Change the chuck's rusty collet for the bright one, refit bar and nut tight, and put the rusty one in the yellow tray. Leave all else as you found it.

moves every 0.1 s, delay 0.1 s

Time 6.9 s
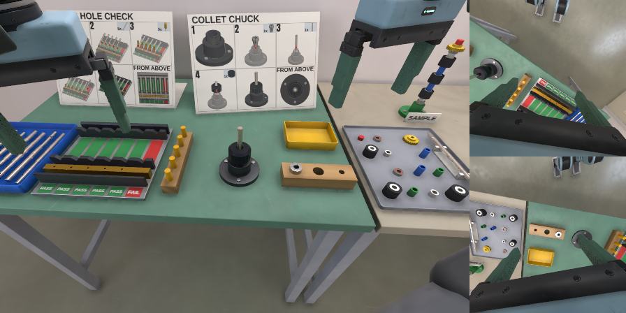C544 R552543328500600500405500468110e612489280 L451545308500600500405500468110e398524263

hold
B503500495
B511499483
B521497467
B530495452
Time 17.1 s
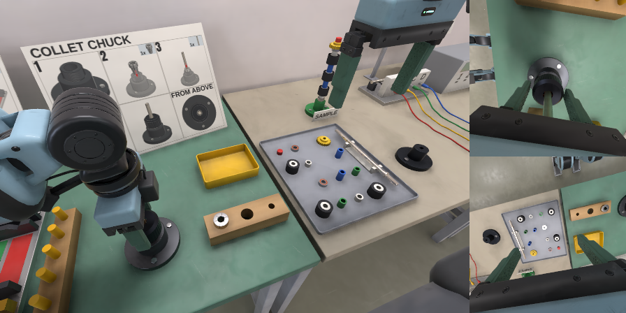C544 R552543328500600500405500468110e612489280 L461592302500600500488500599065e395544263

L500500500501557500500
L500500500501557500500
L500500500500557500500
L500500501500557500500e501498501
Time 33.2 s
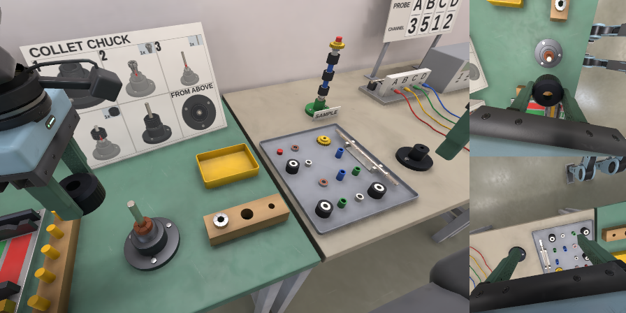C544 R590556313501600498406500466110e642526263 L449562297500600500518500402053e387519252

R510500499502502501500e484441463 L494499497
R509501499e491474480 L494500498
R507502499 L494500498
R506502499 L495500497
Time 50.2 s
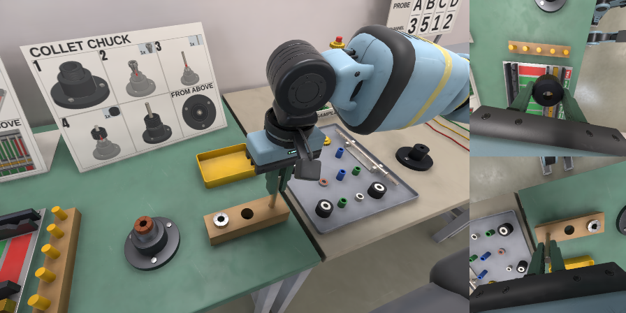C544 R521586317500600500405500468011e597537314 L409565281500600500518500402053e366528219

R500512500
R500507500
hold
hold
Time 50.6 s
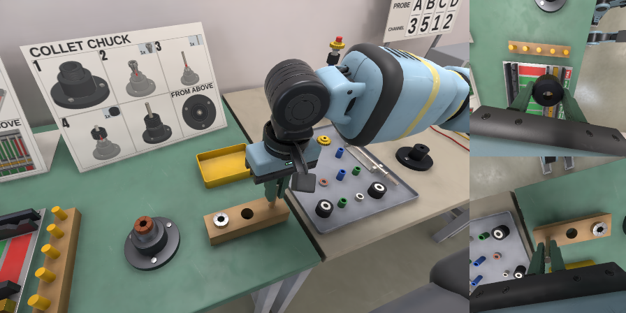C544 R521591317500600500405500468011e597540314 L409565281500600500518500402053e366528219

R500500500500500500514
R500500500500500500513
hold
hold
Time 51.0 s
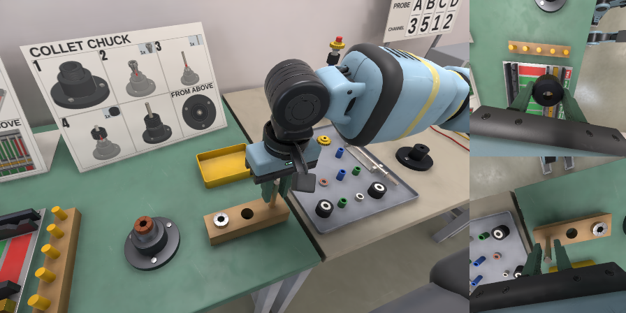C544 R521591317500600500405500468024e597540314 L409565281500600500518500402053e366528219

R500499500
hold
R500493500500500500522
R500483500
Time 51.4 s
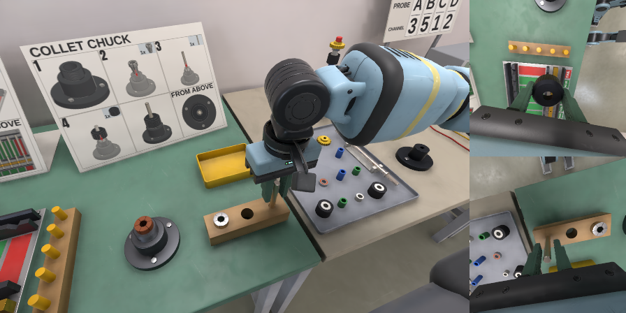C544 R521590317500600500405500468024e597540314 L409565281500600500518500402053e366528219

R497473500
R494467498e491482502
R482472495e481481506
R466486491
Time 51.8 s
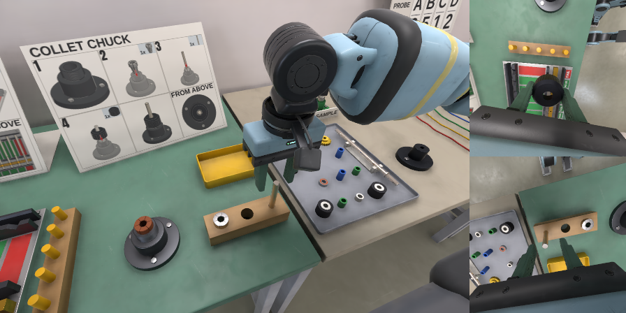C544 R518578316500600500405500468046e596535314 L409565281500600500518500402053e366528219

R456499488
R452503487
R452506487
R452506487
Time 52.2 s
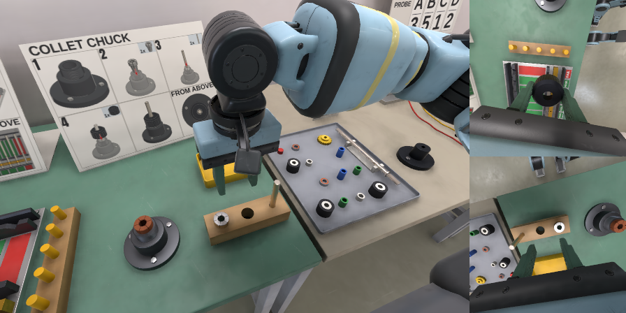C544 R499577311500600500405500468046e578531319 L409564281500600500518500402053e366527219

R452506487e452498500
R452507487e453498497
R453507487e452500494
R453508487e455504492 L500500499
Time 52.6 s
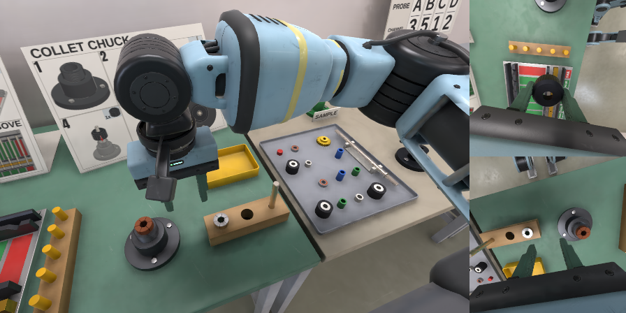C544 R478581306501600500405500468046e556532320 L409565281500600500518500402053e366528220

R458510489e461505491
R469518492e470508492
R481521495
R492517498
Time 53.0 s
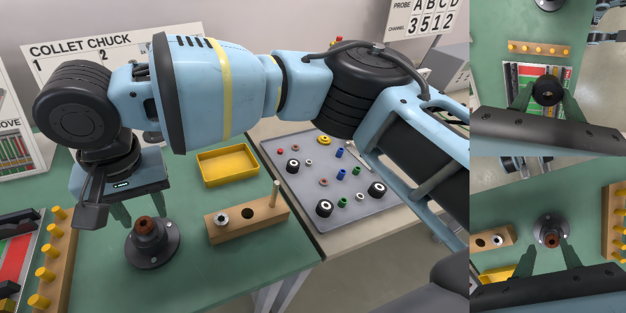C544 R462586302501600500405501468046e539534316 L409565281500600500518500402053e366528219

R498511499
R500504500
hold
hold
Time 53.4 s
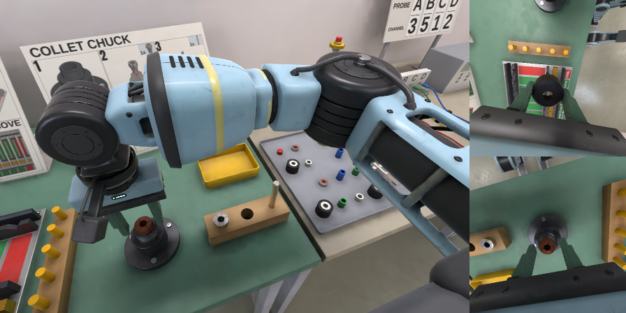C544 R461590302500600500405500468046e537537316 L409565281500600500518500402053e366528219

R501501500500500500489
R501503501500500500460
R501502501500500500463
hold
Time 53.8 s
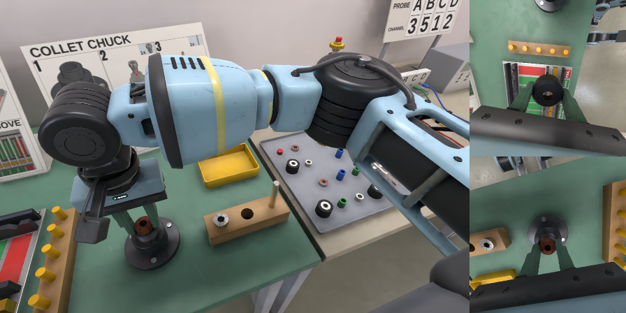C544 R461591302500600500405500468029e537537316 L409565281500600500518500402053e366528219

hold
R500500500
R500490500
R501477500
R506465501
R513463503
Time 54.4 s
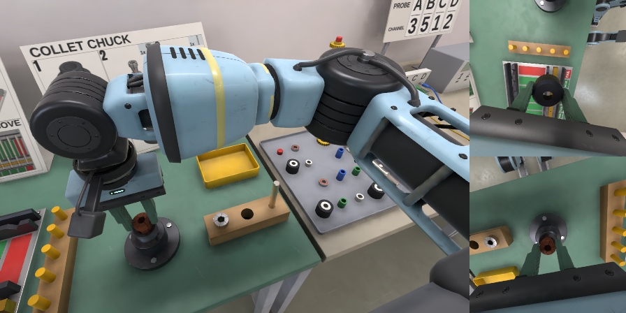C544 R461586302500600500405500468029e537535316 L409565281500600500518500402053e366528219

R529479507e528487507
R544498511
R551510513
R553513512
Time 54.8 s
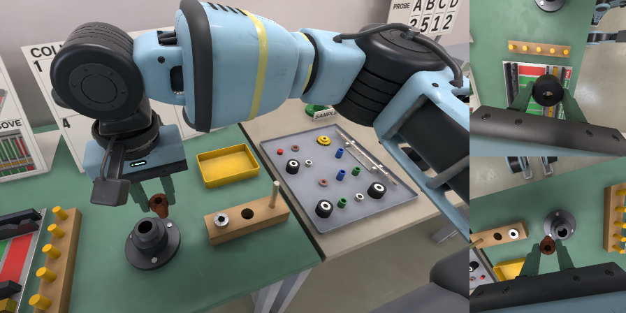C544 R473577305500600500405500468029e549530318 L409565281500600500518500402053e366528219

R552514512
R551515512e552507500
R546514511
R538512509
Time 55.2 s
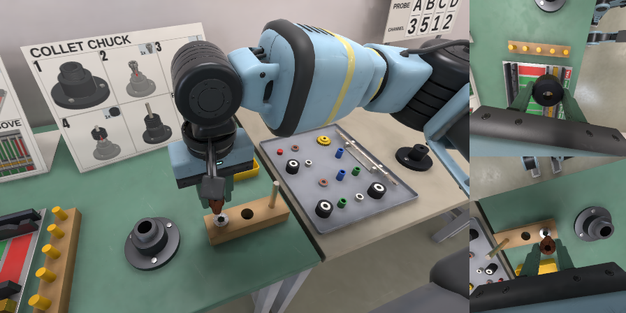C544 R496584310500600500405500468029e572535320 L409565281500600500518500402053e366528219

R524512506
R512512503
R504507502
R501502501
